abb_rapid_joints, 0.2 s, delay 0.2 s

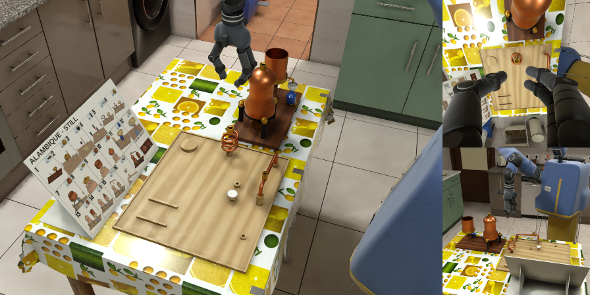R joints 133 17 -122 102 -65 37 -24, 737 -24 325, -1 0 -100, -96 -27 1, 35, tips 0 -30 177, 15 28 178, -15 28 178. Torso joints 579. Base. Camera -27 792 1046, 52 -53 -67, -71 -71 0
MoveAbsJ [133.3,17.0,-122.2,101.8,-64.8,36.7,-24.4], vmax, fine, tool0;
g_MoveTo 35.0;
Set_thumb [0.0,-29.8,176.7];
Set_index [15.2,27.7,177.6];
Set_middle [-15.2,27.6,177.7];
Set_torso [579.0];
Set_base [0.0,0.0,0.0];

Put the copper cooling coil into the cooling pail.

MoveAbsJ [130.0,16.6,-123.0,103.8,-61.8,32.3,-24.4], vmax, fine, tool0;
g_MoveTo 35.4;
Set_thumb [0.0,-29.1,177.0];
Set_index [15.2,28.1,177.7];
Set_middle [-15.2,27.9,177.8];
Set_torso [580.2];
